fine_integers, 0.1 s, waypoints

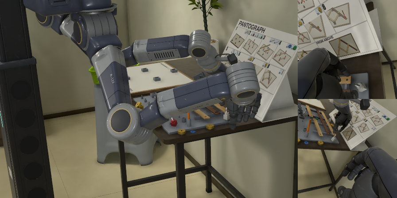R 354 -472 129, 6 30 -95, 70 66 26, 20, tips 15 30 124, 21 64 126, 4 64 125, -12 65 122, -28 67 109. L 511 -209 80, 0 0 -100, -94 -33 0, 18, tips 15 -23 125, 15 -69 125, 6 -43 74, -10 -40 66, -22 -39 60. Base. Camera -366 -1489 629, 40 86 -33, 90 -44 -6
35428,-47238,12850,-11737,-28087,-4752,1954,1505,2963,12432,2099,6406,12553,404,6429,12550,-1245,6481,12178,-2770,6726,10894,51080,-20934,8039,-25578,18201,32,1792,1506,-2339,12469,1508,-6935,12542,619,-4326,7399,-1009,-3990,6571,-2156,-3879,5952,0,0,0

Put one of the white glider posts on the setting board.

35412,-47233,12813,-11748,-28099,-4681,1954,1497,2878,12393,2098,6378,12530,406,6496,12509,-1248,6529,12180,-2762,6740,10886,51063,-20957,8109,-25548,18273,-1,1767,1520,-2335,12466,1460,-6846,12536,634,-4347,7382,-1015,-4006,6503,-2101,-3887,5962,6,-42,-3
